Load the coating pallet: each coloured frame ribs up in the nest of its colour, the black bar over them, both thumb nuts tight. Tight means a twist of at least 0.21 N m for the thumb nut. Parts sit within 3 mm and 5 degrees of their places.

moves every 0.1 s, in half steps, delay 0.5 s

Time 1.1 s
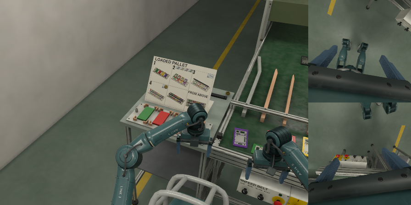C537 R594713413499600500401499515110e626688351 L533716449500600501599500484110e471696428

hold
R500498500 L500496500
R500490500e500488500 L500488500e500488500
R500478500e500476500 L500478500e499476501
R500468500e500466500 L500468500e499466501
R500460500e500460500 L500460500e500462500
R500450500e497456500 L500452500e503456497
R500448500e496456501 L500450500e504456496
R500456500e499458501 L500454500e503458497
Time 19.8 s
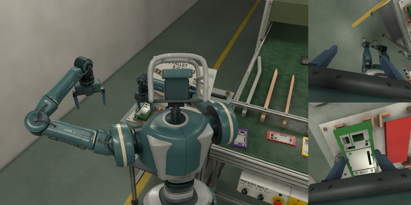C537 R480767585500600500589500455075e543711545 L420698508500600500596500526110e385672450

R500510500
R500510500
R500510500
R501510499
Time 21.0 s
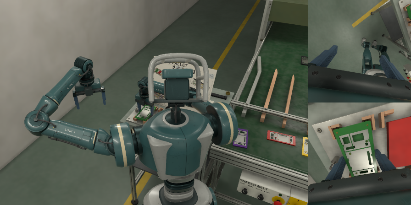C537 R480772585500600500589500455075e543714544 L420698508500600500596500526110e385673450

R500500500500500500512
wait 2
R500492500
R501472499
R510450499
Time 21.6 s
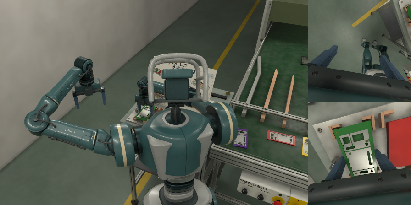C537 R480771585500600500589500455083e543714544 L420698508500600500596500526110e385672450

R534436491499496501500
R562440483499490501500
R593468474500484500500
R612492470499478499500
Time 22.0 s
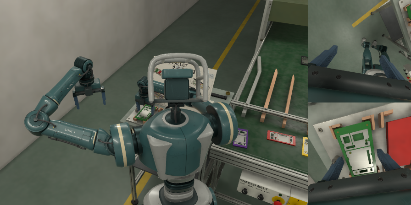C537 R480770585500600500589500455087e543714544 L420698508500600500596500526110e385672450

R619504468497474500500
R619506465497472500500
R619508465499470499500
R619508465499468499500
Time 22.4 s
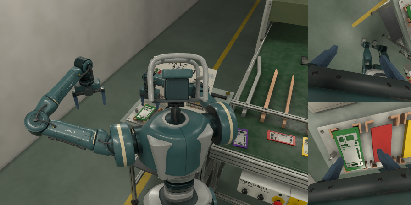C537 R490758582500600501592501460087e554710548 L420698508500600500596500526110e384673450

R619506465497468500500
R620506467497466500500
R620506467496464499500
R619506465499464499500
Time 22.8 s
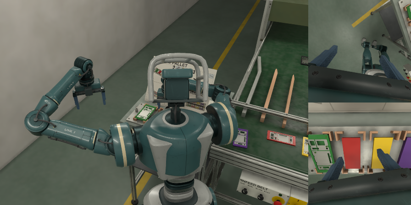C537 R519758574500600501598501481087e589713547 L420698508500600500596500526110e385673450

R617506467499464499500
R617506467497464500500
R617506467497464500500
R617504467499464499500
